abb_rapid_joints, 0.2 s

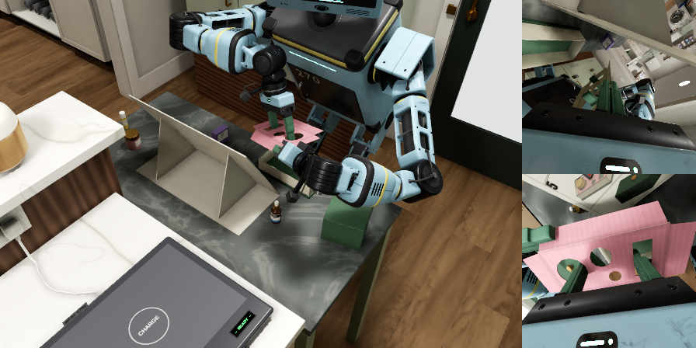R joints 133 14 -87 112 -88 72 -60, 410 79 180, 13 36 -92, -31 -87 -39, 75. L joints 87 39 -38 92 127 -87 69, 492 128 203, -32 -88 -36, 50 -48 72, 1. Torso joints 355. Base. Camera 1226 692 1022, -54 -46 -70, -65 76 0
T_ROB_R: MoveAbsJ [132.9,14.3,-86.6,111.7,-87.9,71.5,-60.4], vmax, fine, tool0;
T_ROB_R: g_MoveTo 75.4;
T_ROB_L: MoveAbsJ [86.7,38.9,-38.3,91.9,126.6,-87.4,69.4], vmax, fine, tool0;
T_ROB_L: g_MoveTo 0.6;
Set_torso [354.9];
Set_base [0.0,0.0,0.0];

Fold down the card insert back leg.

T_ROB_R: MoveAbsJ [132.9,14.3,-86.6,111.8,-88.0,71.5,-60.2], vmax, fine, tool0;
T_ROB_R: g_MoveTo 65.5;
T_ROB_L: MoveAbsJ [87.1,39.7,-39.5,92.2,127.0,-86.9,75.4], vmax, fine, tool0;
T_ROB_L: g_MoveTo 0.0;
Set_base [0.0,-0.1,0.0];
